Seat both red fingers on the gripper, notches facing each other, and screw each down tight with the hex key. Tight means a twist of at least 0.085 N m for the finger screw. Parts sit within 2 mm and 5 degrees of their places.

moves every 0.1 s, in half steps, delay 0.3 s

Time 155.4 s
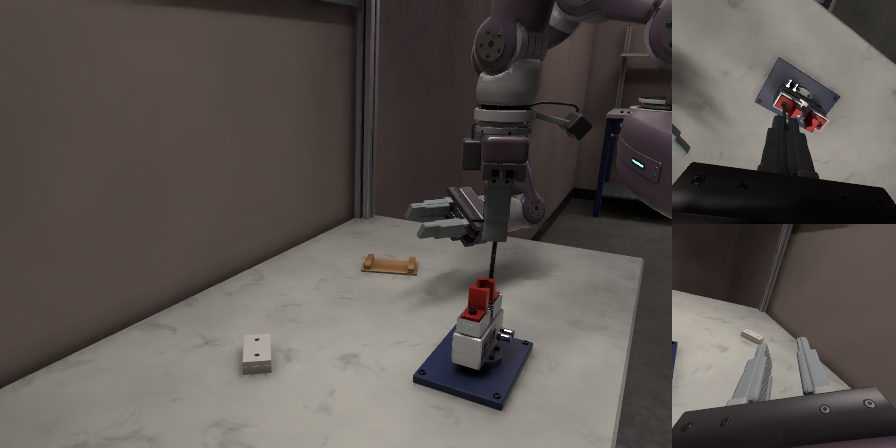C517 R532561453411496454462449577032e573497490 L550554410500600500482500402004e565431391

L500500498502614500500
L502500500502614500500
L502500500500614500500
L502500500502614500500
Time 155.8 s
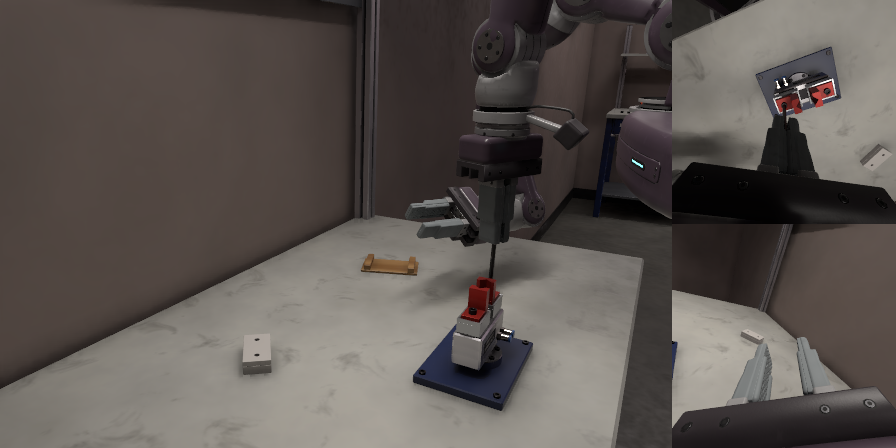C517 R532561453411496454462449577032e573497490 L550554410501600500413500451004e565432391

L502500498502614500500
L502500498502612500500
L500500500502612500500
L500500500502614500500
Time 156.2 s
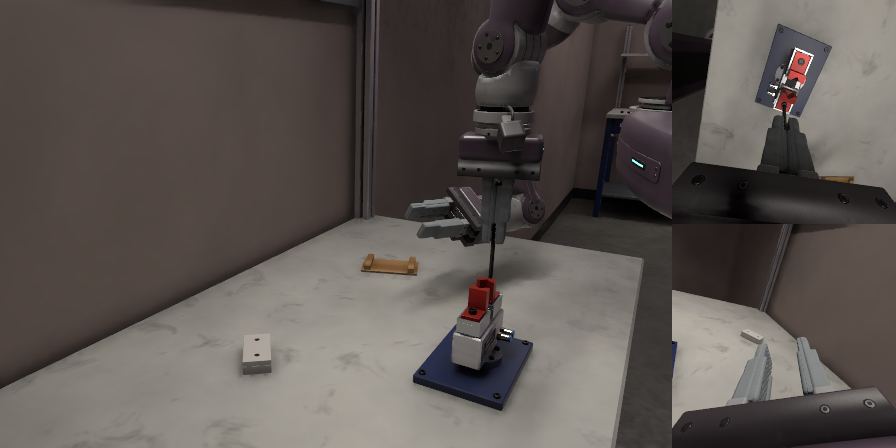C517 R532561453411496454462449577032e573497490 L550554410500600500411500546004e565432391

L500500500502614500500
L500500498502612500500
L500500498502614500500
L500500500502606500500
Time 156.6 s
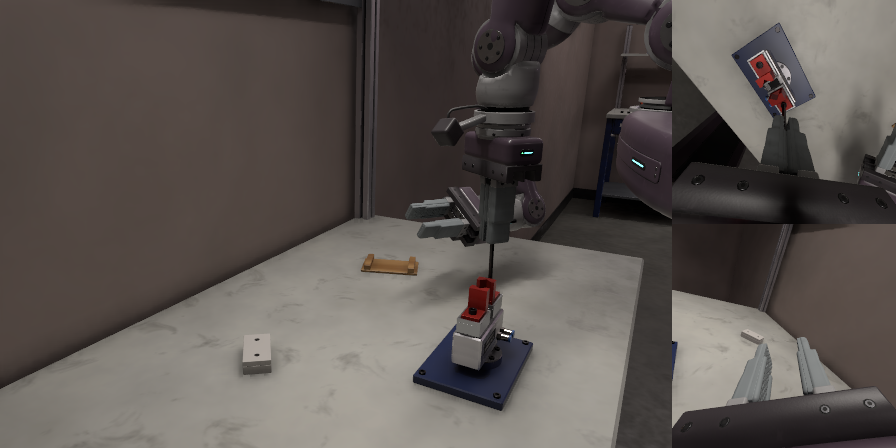C517 R532561453411496454462449577032e573497490 L550554411500600500468500595004e565432391

L500500500502566502500
L500500500502522502500
hold
hold
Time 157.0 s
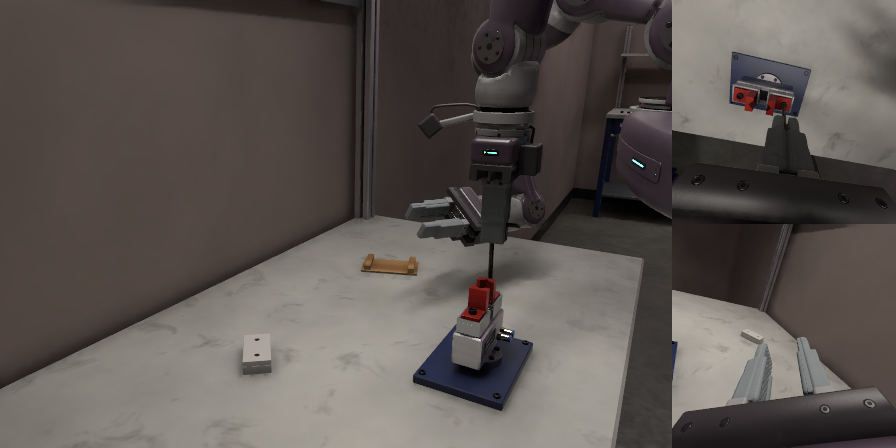C517 R532561453411496454462449577032e573497490 L550554410501600500549500587004e565432391

L500492500
L500484500502492502500
L500486500500454502500
L504494496500412500500
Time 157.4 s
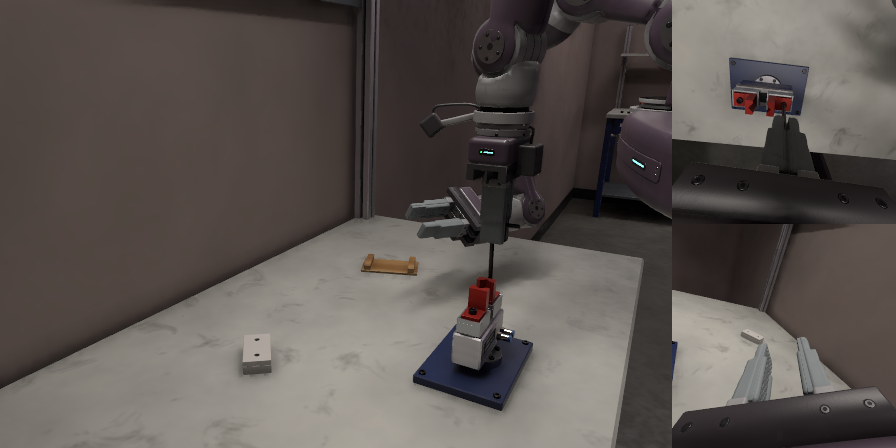C517 R532561453411496454462449577032e573497490 L550554410500600500558500582004e565432391

L502498496500394500500
L500498498500390500500
L502498498498390500500
L502498498498392502500
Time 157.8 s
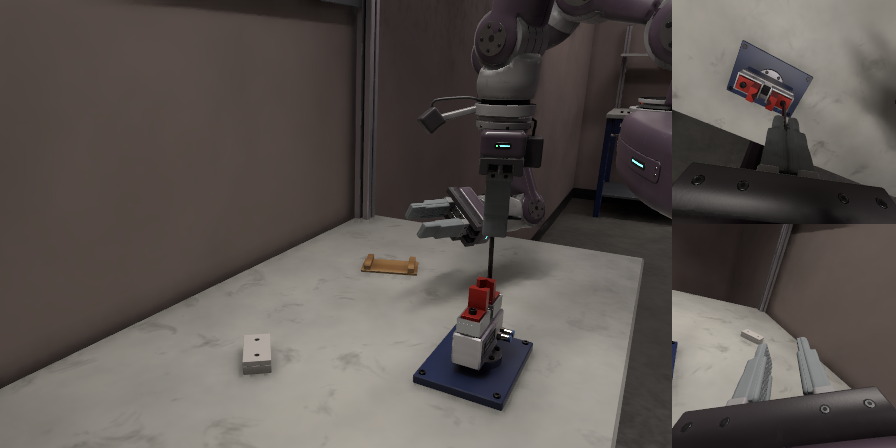C517 R532561453411496454462449577032e573497490 L550552411500600500516500599004e566430390

L502498498500392502500
L502498498500390500500
L502500498500390500500
L500500498500390500500
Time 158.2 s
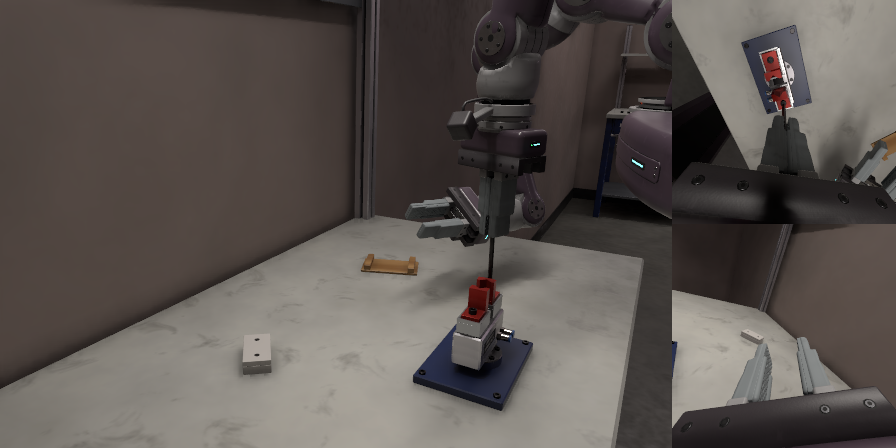C517 R532561453411496454462449577032e573497490 L550552411500600500437500578004e566430390

L500498498500390500500
L502498498500390500500
L502498498500390502500
L502498498500392502500
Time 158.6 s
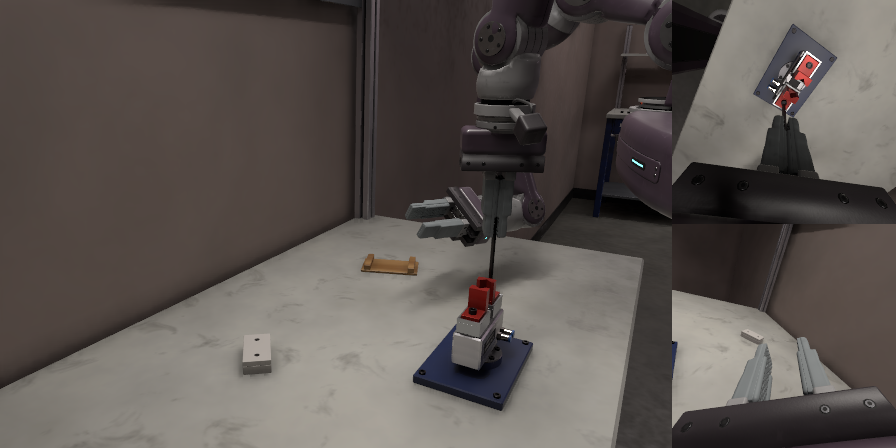C517 R532561453411496454462449577032e573497490 L550552411500600500400500505004e566430390

L502498498500392500500
L502500498500392500500
L500500498500390500500
L502498498500390500500
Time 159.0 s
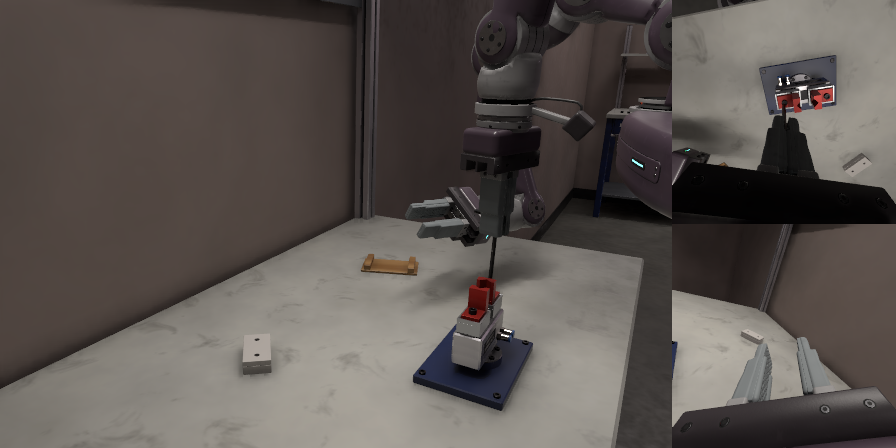C517 R532561453411496454462449577032e573497490 L550552411500600500430500429004e566430389

L502500496500390500500
L502500498500390502500
L502500498500390502500
L502500498500400500500
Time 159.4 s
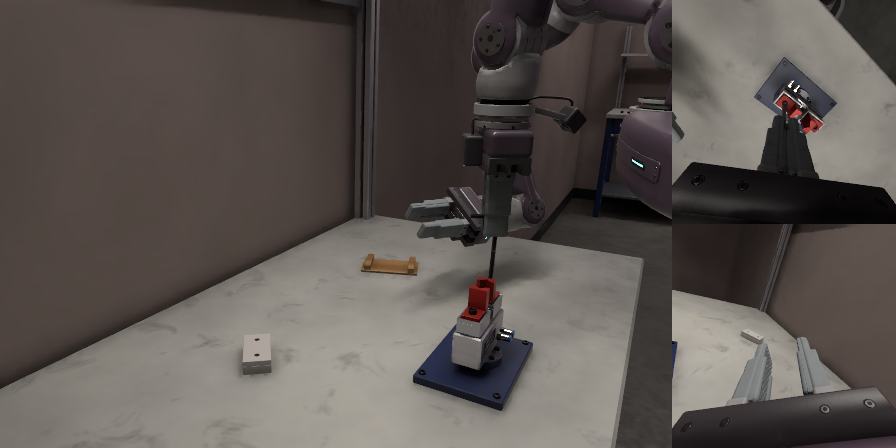C517 R532561453411496454462449577032e573497490 L550552411500600500496500400004e566430390

L500500498500438500500
L500500498500478502500
hold
hold
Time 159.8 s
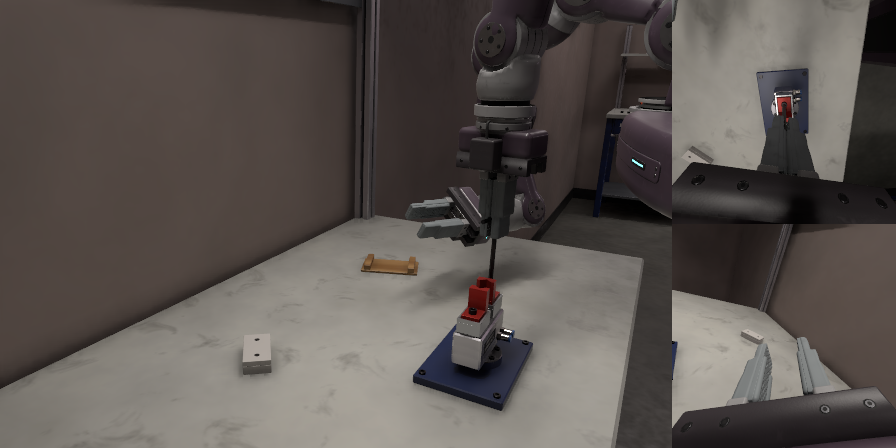C517 R532561453411496454462449577032e573497490 L550553411500600500574500432004e566431390

L504500494
hold
L502504496
L502508496500508498500
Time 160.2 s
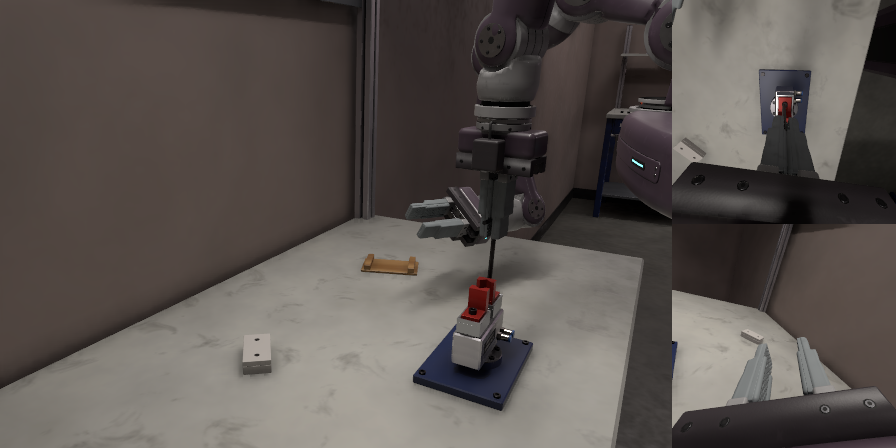C517 R532561453411496454462449577032e573497490 L550553411499600500576500435004e566431390

L502506498500546498500
L504504500500588500500
L504504500502608500500
L504504500502612498500
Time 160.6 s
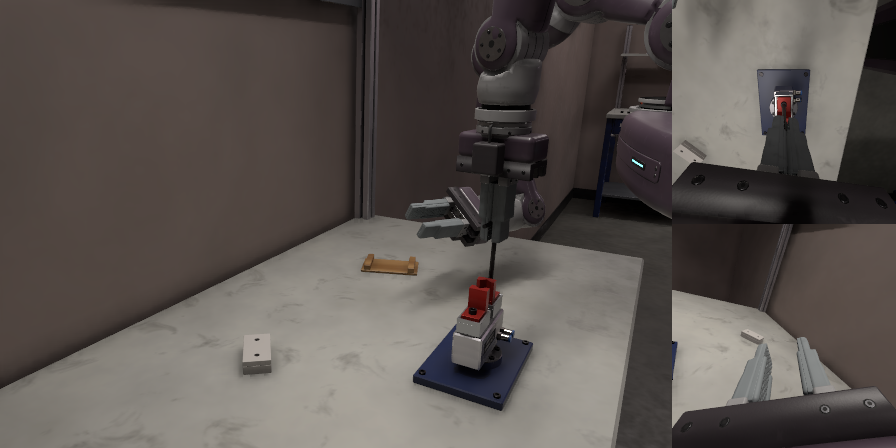C517 R532561453411496454462449577032e573497490 L550554410500600500575500434004e566431390

L504504498500612496500
L504504498500612498500
L504504498500612498500
L504504498500612498500
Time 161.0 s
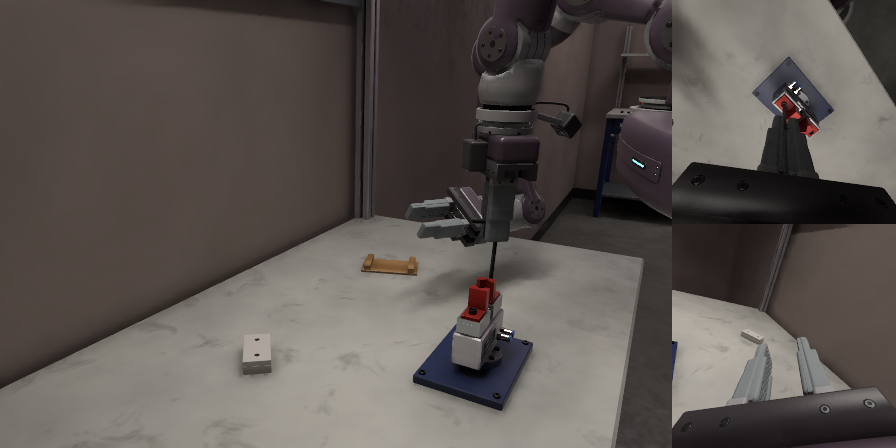C517 R532561453411496454462449577032e573497490 L550554410499600500510500400004e566431390

L504504498500612498500
L504504498500610498500
L502504498500592498500
L502500498500570498500
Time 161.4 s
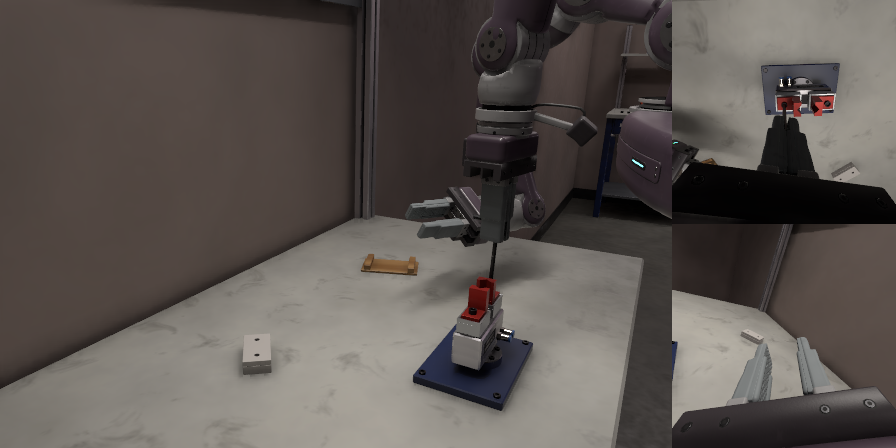C517 R532561453411496454462449577032e573497490 L550554410499600500424499435004e566431391

L502498498500560500500
L504498498502560500500
L504498498502560500500
L502498498500558498500
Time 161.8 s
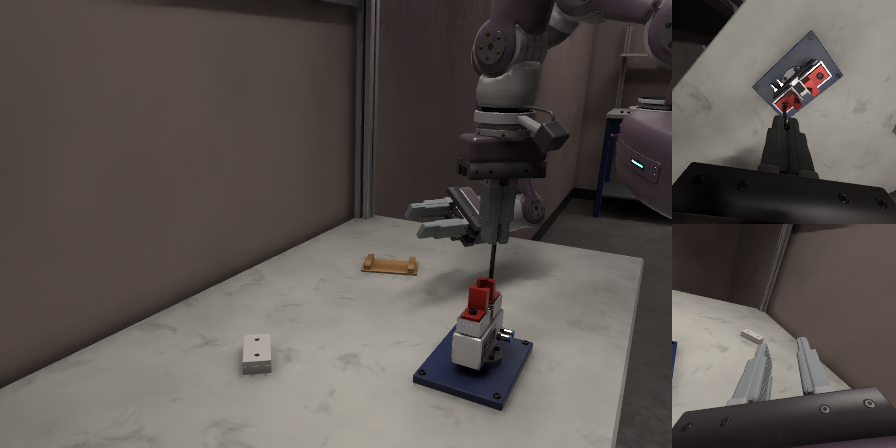C517 R532561453411496454462449577032e573497490 L550554410500600500400500494004e565432391

L502498500500558498500
L502498498500496500500
hold
hold
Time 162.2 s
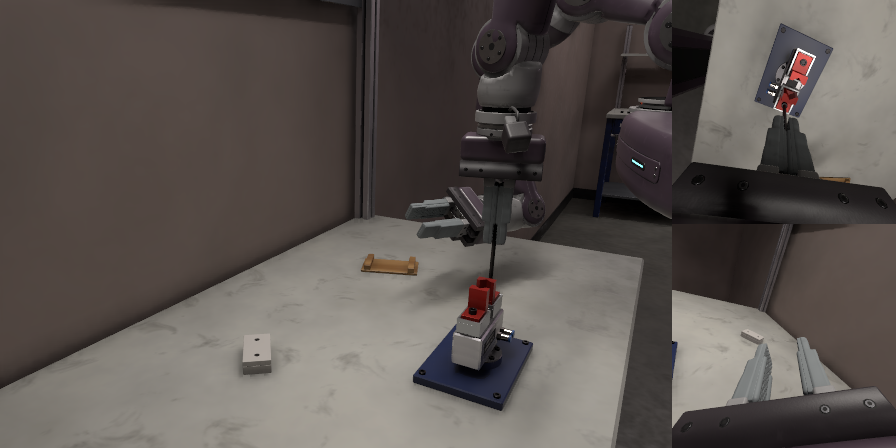C517 R532561453411496454462449577032e573497490 L550554410500600500407500538004e565432391

hold
hold
L502480498
L502460498500496500500
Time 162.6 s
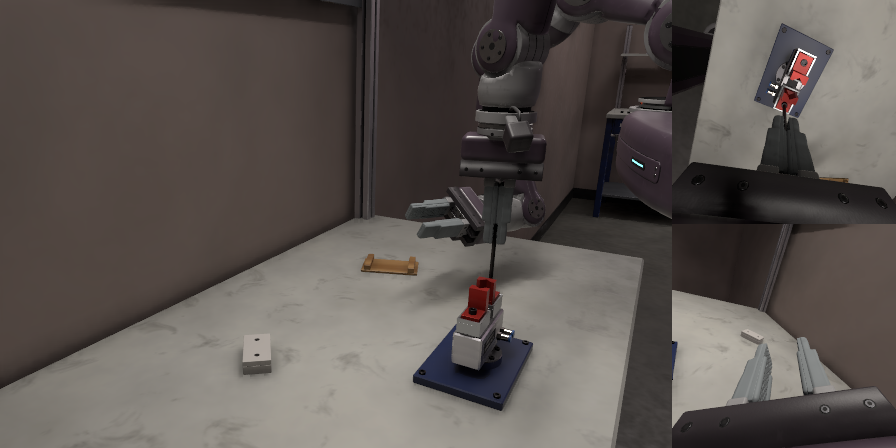C517 R532561453411496454462449577032e573497490 L550554410499600500405500531004e566432391

L502454498502484500500
L502456500506468498500
L496462504510438494500
L490466510512412490500
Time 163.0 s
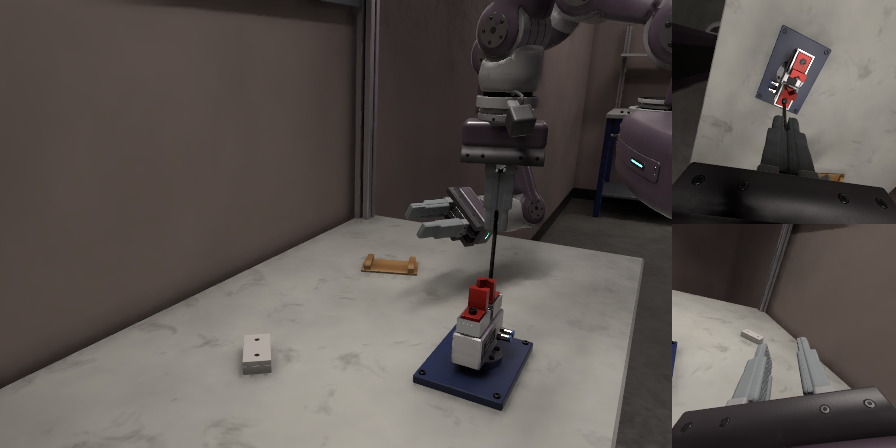C517 R532561453411496454462449577032e573497490 L550550411499600500405499530004e567429388

L486470514512402486500
L480472518512398484500
L474476522512398480500
L470480522510400478500
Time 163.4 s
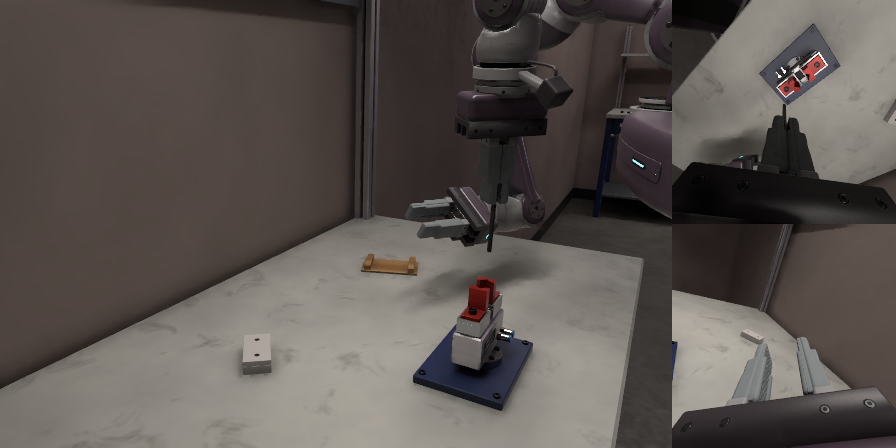C517 R532561453411496454462449577032e573497490 L549541412503600509403505476004e570424381

L466484524508400474500
L464488526508402472500
L460492528508404470500
L458496528506402466500
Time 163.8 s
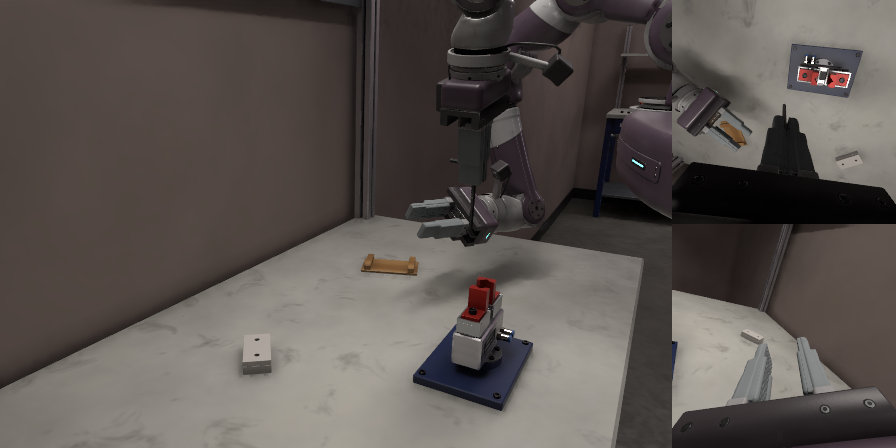C517 R532561453411496454462449577032e573497490 L543536417507598519442520421004e568422378

L458500530504404464500
L460504530504406460500
L460508528504406458500
L462510528502406454500
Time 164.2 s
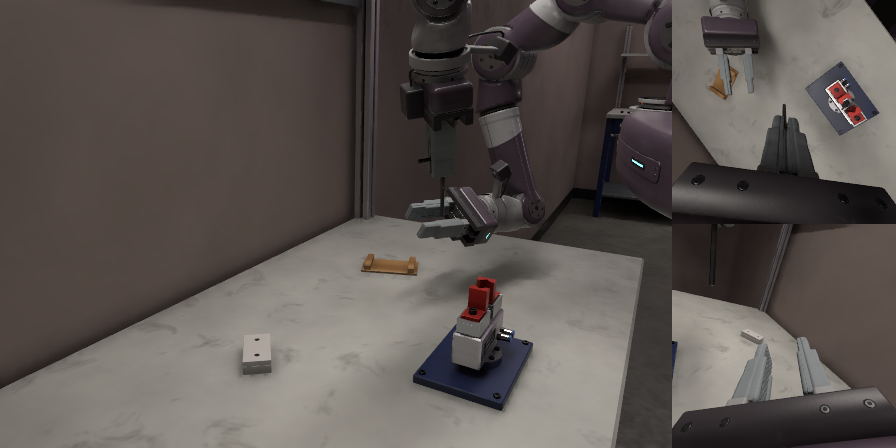C517 R532561453411496454462449577032e573497490 L533535424512594532527528408004e560425379

L466514530499408452500
L468518530499410450500
L474520528497414446500
L480520528497414444500
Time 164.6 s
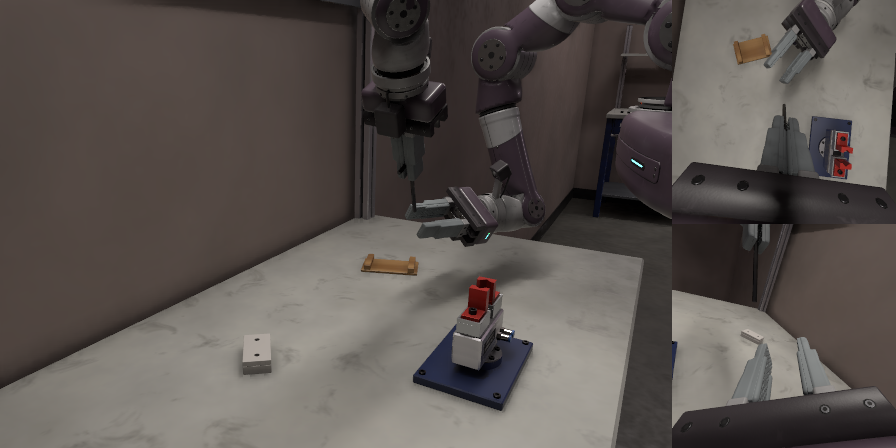C517 R532561453411496454462449577032e573497490 L524537431516588544588508452004e551430382

L488522528495416442500
L494522526495422442500
L500522522497438452500
L506522520498456464500
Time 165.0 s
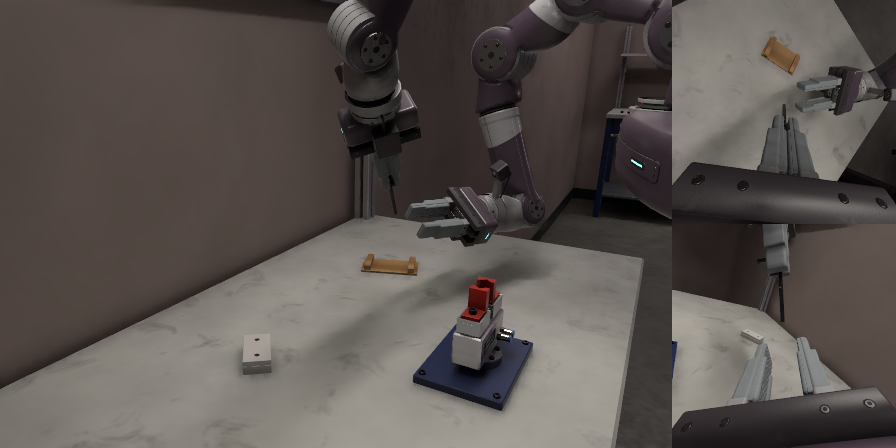C517 R532561453411496454462449577032e573497490 L518542438520581555593466517004e543438384

L512528524498478480500
L514534526500494494500
L512532524
L510526520
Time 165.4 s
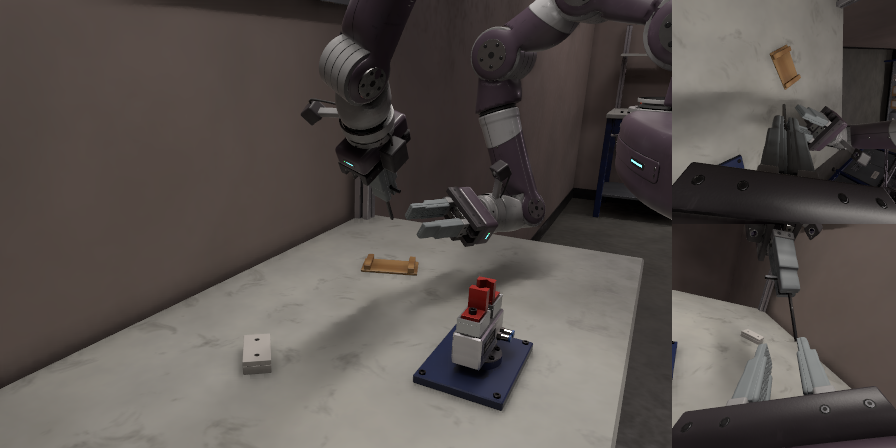C517 R532561453411496454462449577032e573497490 L518547443522576562562440551004e538445387

L508514512
R502498498500500500468
hold
L502498496
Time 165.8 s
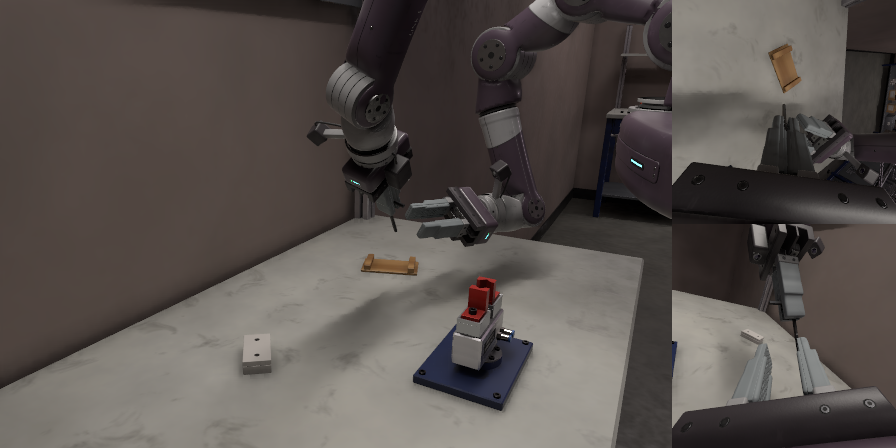C517 R532561453411496454462449577032e573497490 L520554449522575562561440552004e537451392

hold
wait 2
R498496502500500500530
R494496506
R488496510
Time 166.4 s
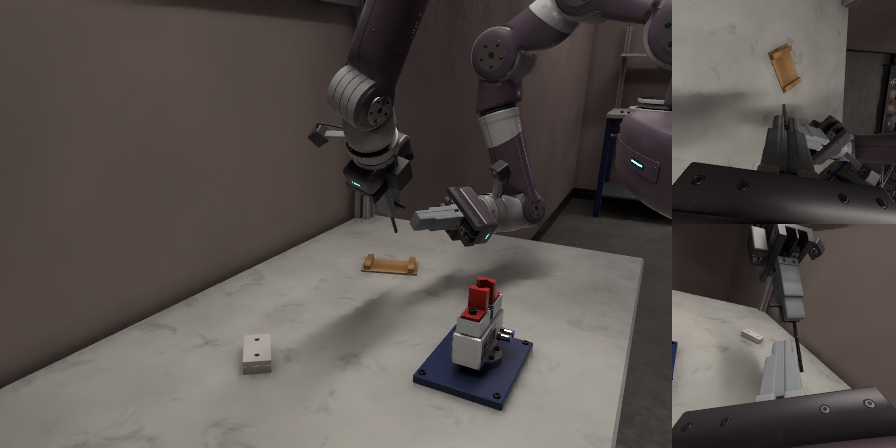C517 R532561453411496454462449577000e573497490 L520554449522575562561440551004e537451393

R484496512
R480498508
R478500502
R480502496
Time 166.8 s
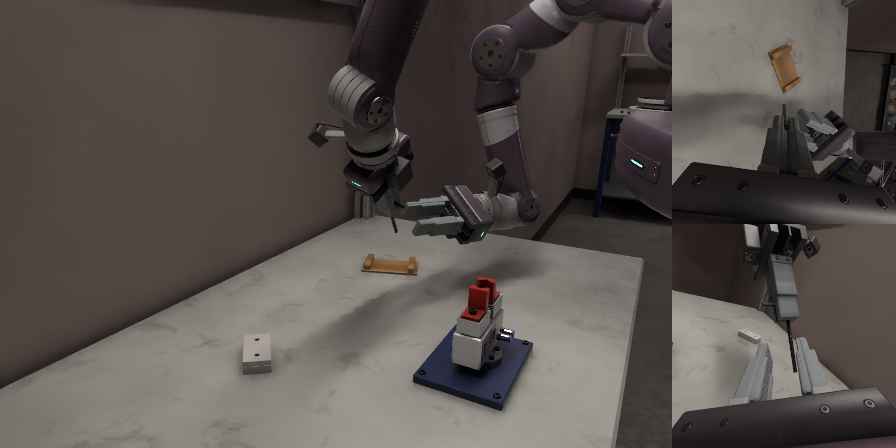C517 R530561455411496454462449577030e573496491 L521554449522575562561440551004e537451393

R486502492
R494500494
hold
hold
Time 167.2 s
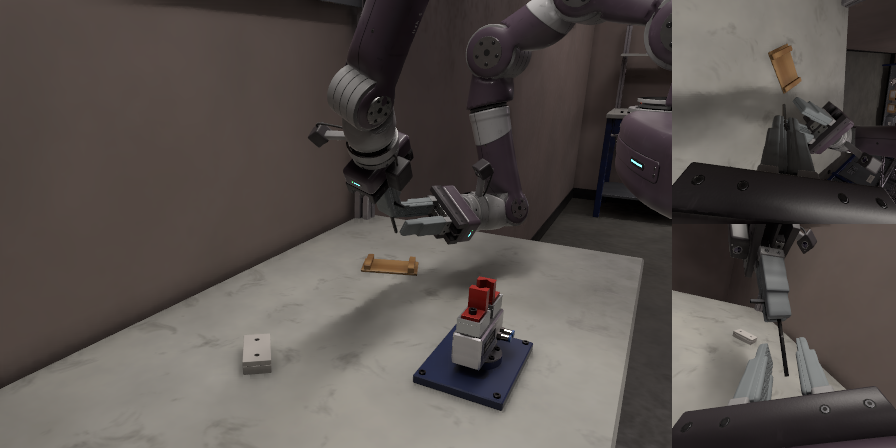C517 R525561456411496454462449577030e571496489 L520554449522575562561440551004e537451393

R500498498500500500470
R500498498
hold
hold
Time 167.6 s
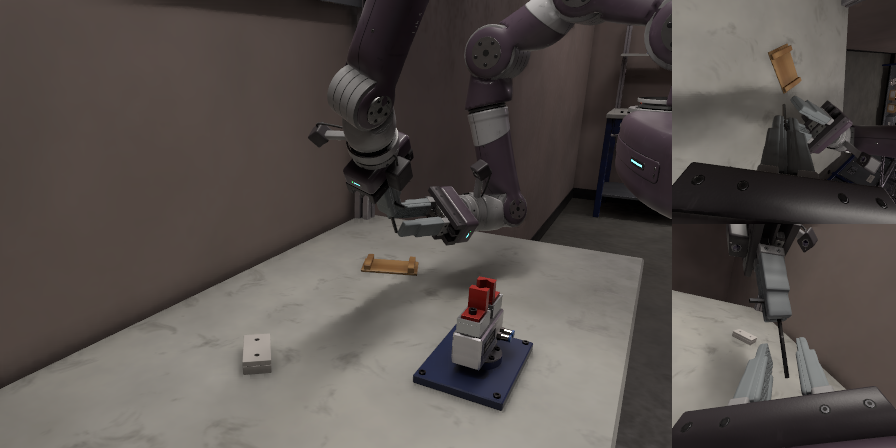C517 R525561455411496454462449577025e570496488 L521554449522575562561440551004e537451393

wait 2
L502500496498500500524
hold
L502498498
hold
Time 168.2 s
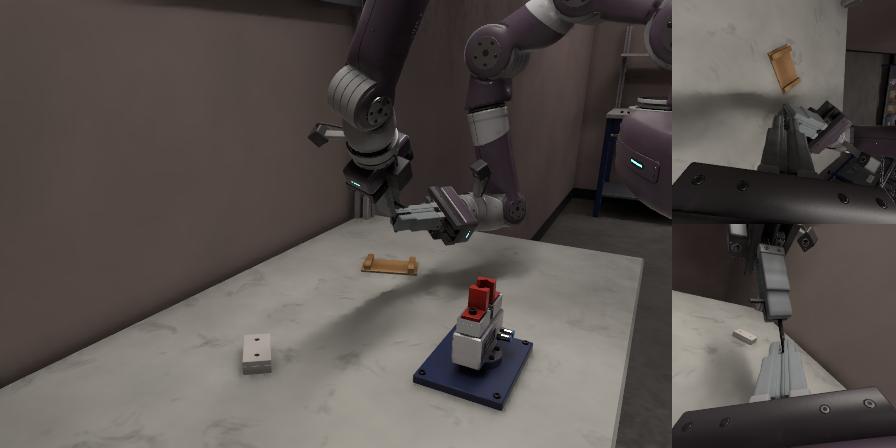C517 R525561455412496454462450577004e570496488 L520554449522575562561440551004e537451393

L500490492500500500503
L496476480
L490460468502500500506
L488448458
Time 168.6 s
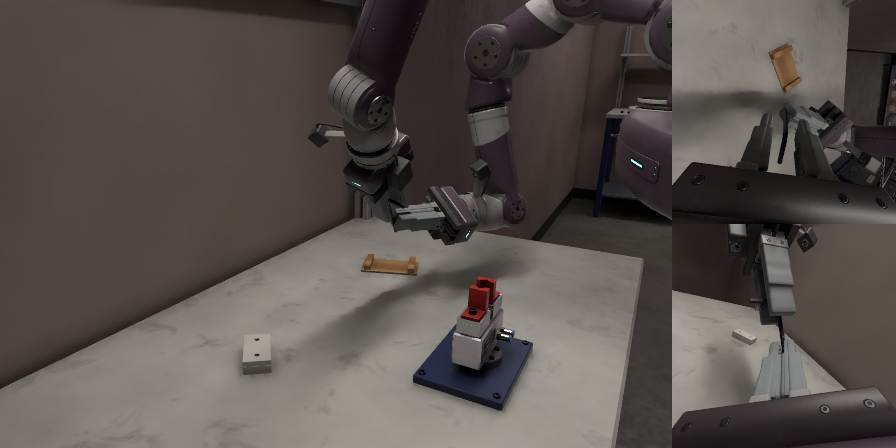C517 R525561455411496454462449577004e570496488 L521554449522576562561440552028e537451393

R502500500502504494500 L488450458500500500503
R500504504502512482500 L490460466
R500512518500524466500 L496474478
R502522536499536452500
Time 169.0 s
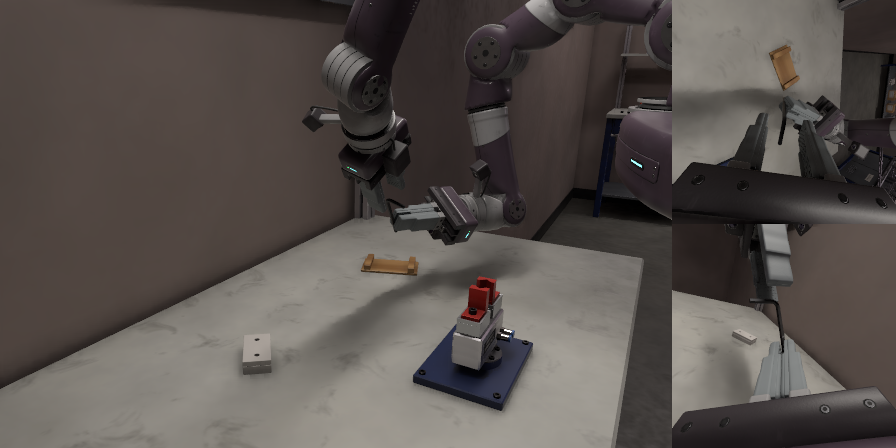C517 R525561455411496454462450577004e570496488 L519548444522575562561440551037e538445387

R507528554501544444500
R511530570501548444500
R515532580501550444500
R517534582503554446500
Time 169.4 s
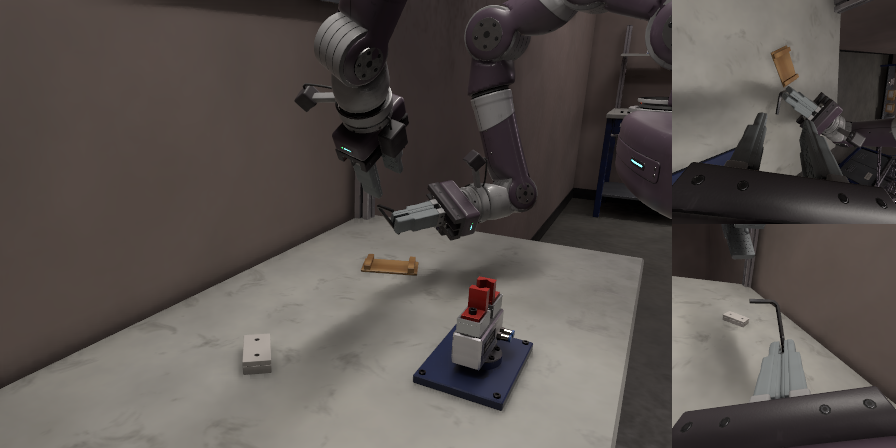C517 R524563459407513466464456582004e569487486 L517541438522575562561440552040e539441383

R517538580505556448500
R519540574507558452500 L500498498
R519540558508558456500
R516540540510556460500
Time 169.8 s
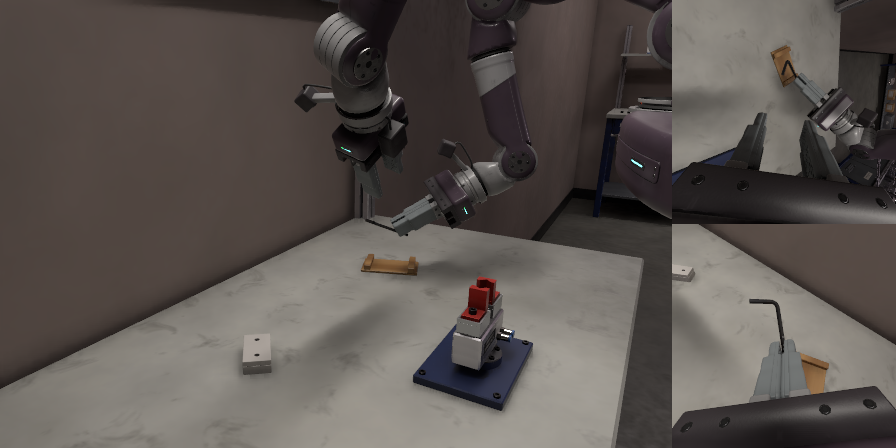C517 R527572477417556503483469593004e566472481 L517541438522575562561440552040e539441383

R512538520508542472500
R508536504504522486500
R504526500502508494500
R502512500
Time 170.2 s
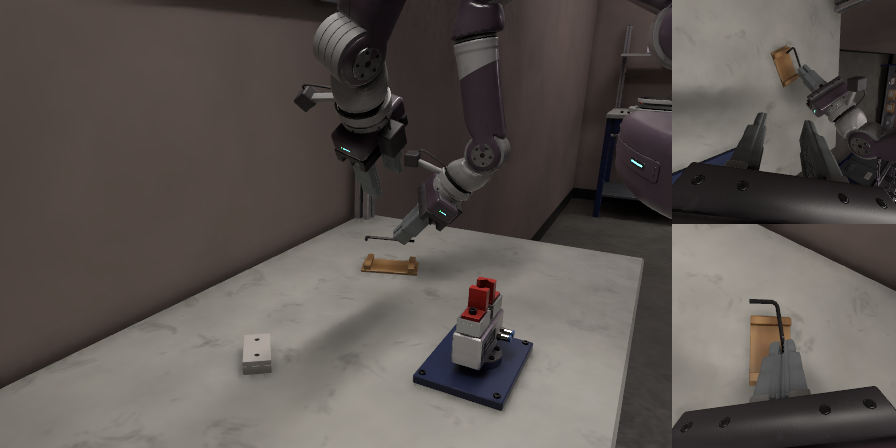C517 R531580489443576532508466594004e560468470 L517541438522575562561440552040e539441383

hold
hold
hold
R502500498
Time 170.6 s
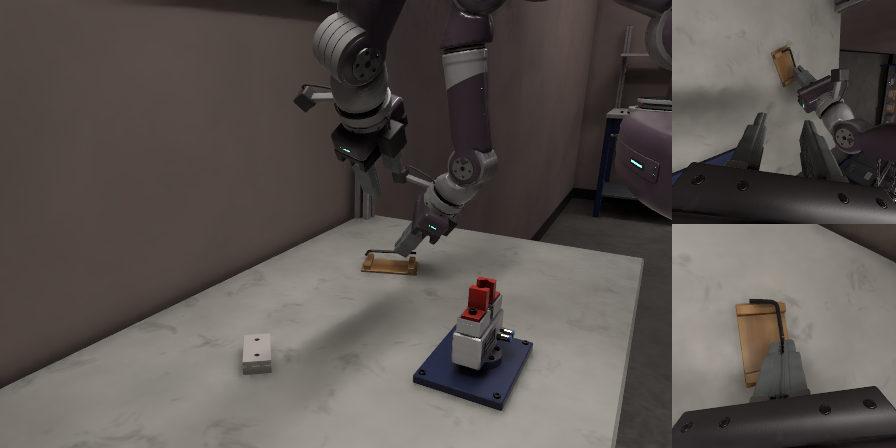C517 R532587491457580542518462591004e556472467 L517541438522575562561440552040e539441383

R502504496
R502508496
R502508498
R500508498500498500500
R500506498
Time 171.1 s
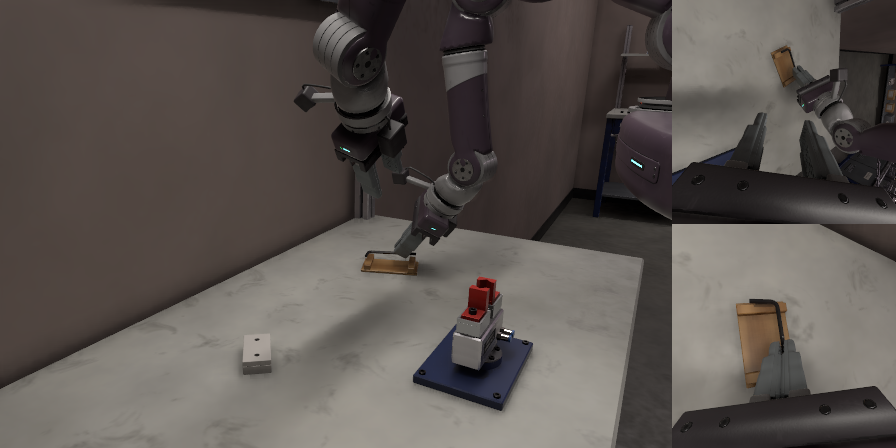C517 R532588491457580542518462591004e556473467 L517541438522575562561440552040e539441383

R502506498
hold
R502498500
hold
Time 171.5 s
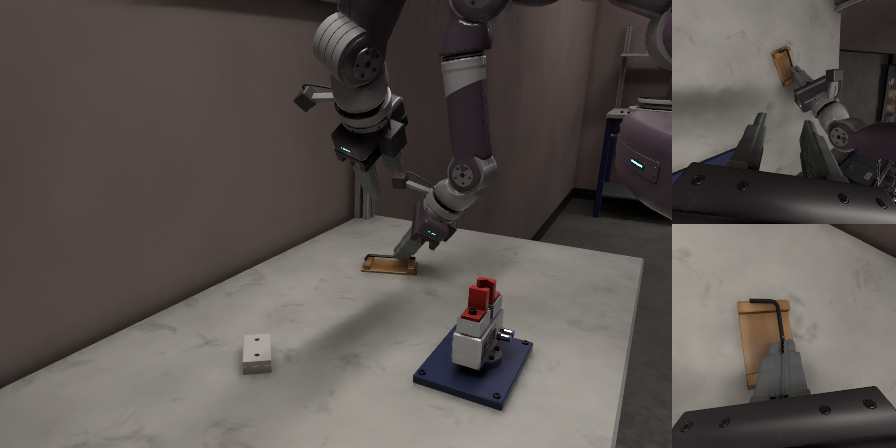C517 R532590491456580542518462591004e556475467 L517541438522575562561440552040e539441383

hold
hold
hold
hold
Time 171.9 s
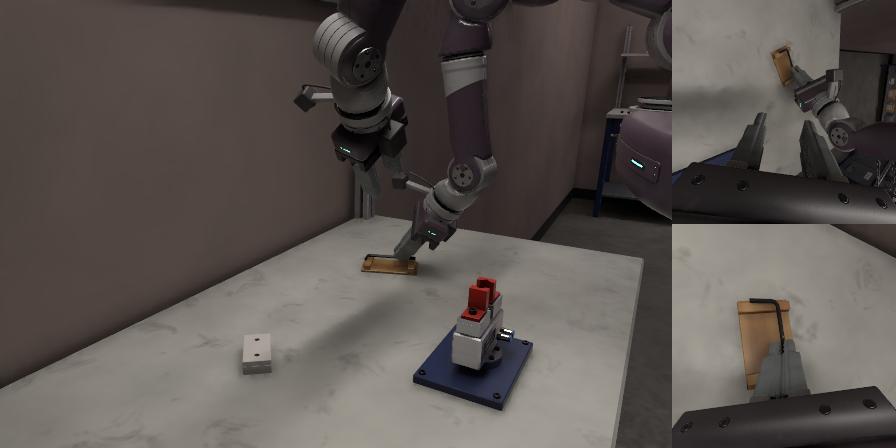C517 R532590491456580541517462591004e556475467 L517541438522575562561440552040e539441383

R504498498500500500510
R504498498500500500507
hold
hold
R500490498
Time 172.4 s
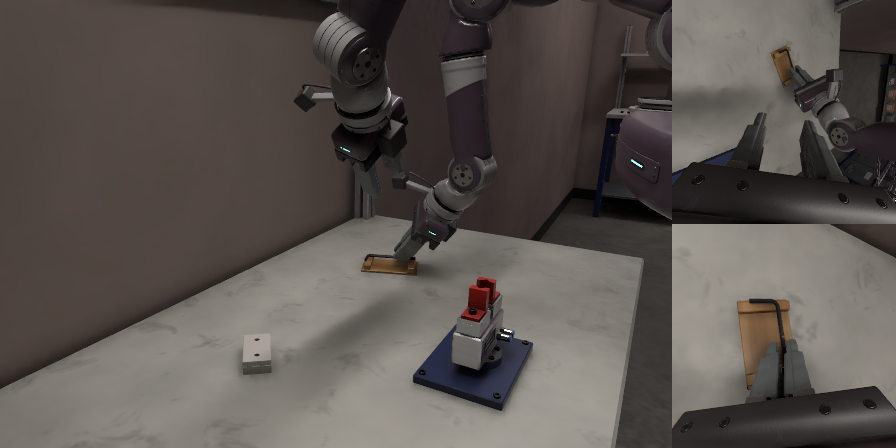C517 R532590491457580541517462591014e556475467 L517541438522575562561440552040e539441383

R502472498
R506450496500500500516
R510434492
R512424488500500500518
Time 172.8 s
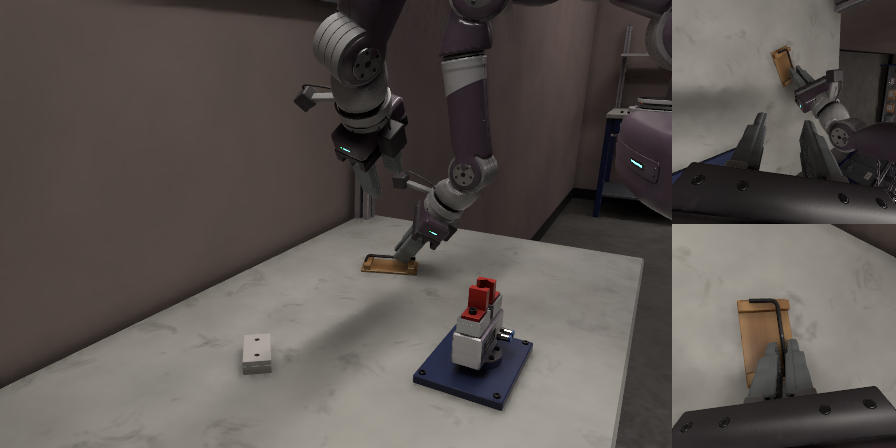C517 R532589491457580541517462591011e556474467 L517541438522575562561440552040e539441383

R514424486
R516434486500502500507
R512450488
R508468492
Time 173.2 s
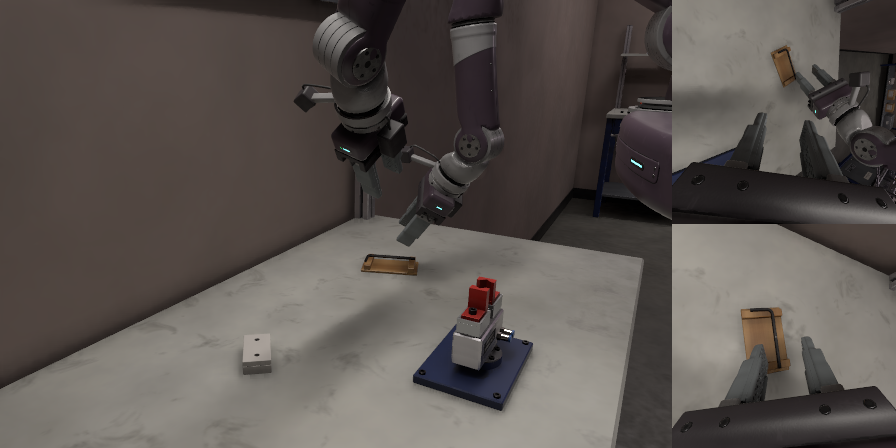C517 R533578489456580541517463591041e560460464 L517541438522575562561440552040e539441383

hold
hold
R502498500
hold
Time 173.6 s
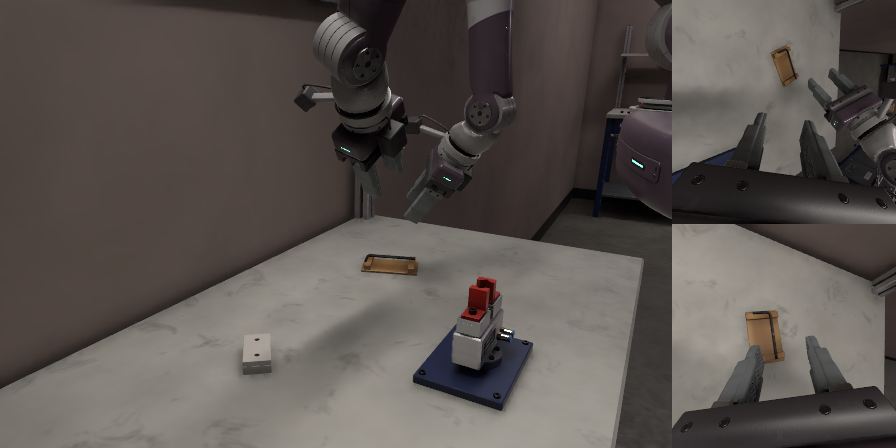C517 R536565486457580541518463591050e565450461 L517541438522575562561440552040e539441383

hold
hold
hold
hold
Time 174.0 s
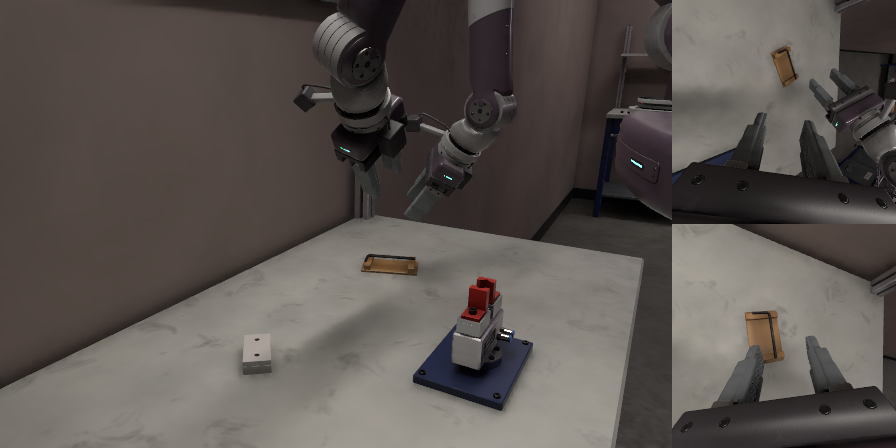C517 R536564487457580541518463591050e565449461 L517541438522575562561440552040e539441383

hold
hold
hold
hold
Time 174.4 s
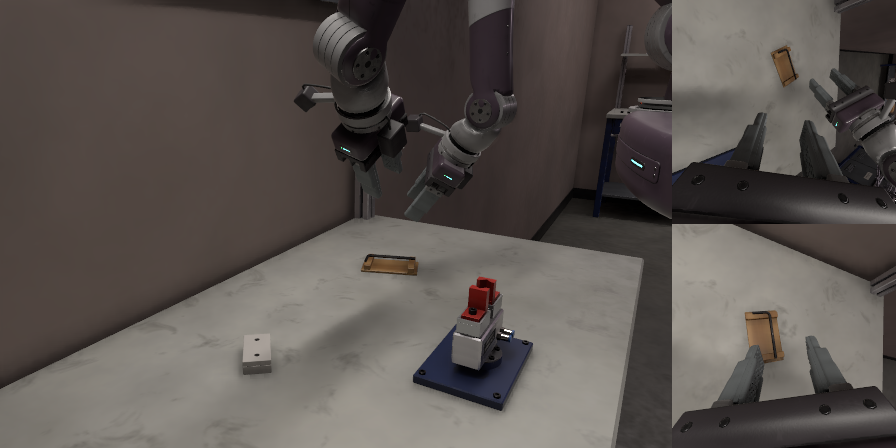C517 R536564487457580541518463591050e565449461 L517541438522575562561440552040e539441383

hold
hold
hold
hold
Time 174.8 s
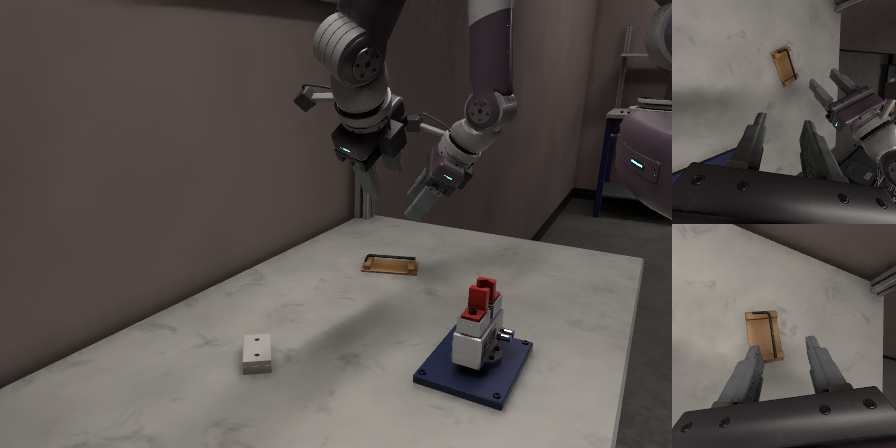C517 R536564487457580541518463591050e565449461 L517541438522575562561440552040e539441383

done
